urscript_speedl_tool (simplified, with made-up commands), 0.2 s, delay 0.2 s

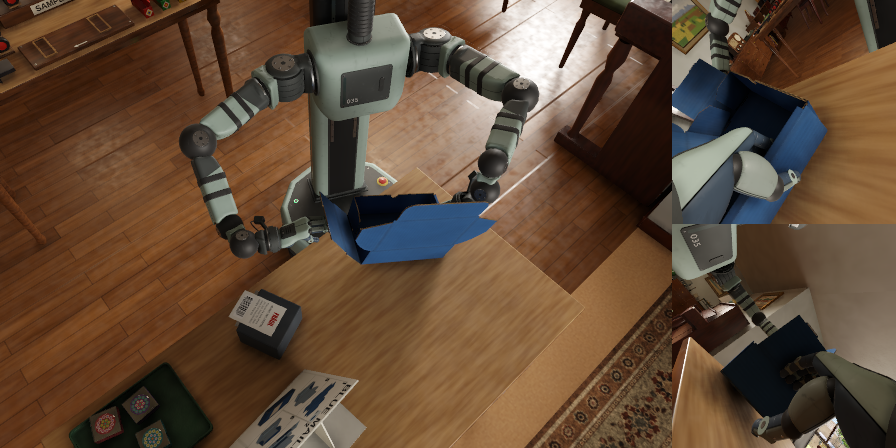R -18 1144 711, 78 60 17, 59 -80 12, 59, tips 13 4 105, 17 75 105, 3 76 106, -11 75 102. L 286 1210 775, 5 100 2, 100 -5 4, 4, tips 13 -32 103, 16 -49 103, 4 -49 102, -10 -46 100. Base. Camera 2017, 1 84 54, 100 -1 0

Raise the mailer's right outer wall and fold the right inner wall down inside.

right: speedl(in_tool([-0.003, -0.063, -0.049, -0.04, 0.02, 0.03]), a=5)
right: rq_move(67)
right: set_thumb([0.000, 0.000, 0.000])
right: set_index([0.000, 0.000, 0.000])
right: set_middle([0.000, -0.007, -0.006])
right: set_ring([0.000, 0.000, 0.000])
left: speedl(in_tool([-0.004, -0.011, 0.002, -0.37, 0.04, -0.03]), a=5)
left: rq_move(255)
left: set_thumb([0.000, 0.000, 0.000])
left: set_index([0.000, 0.000, 0.000])
left: set_middle([0.000, 0.000, 0.000])
left: set_ring([0.000, 0.000, 0.000])
set_base([0.000, 0.000, 0.00])
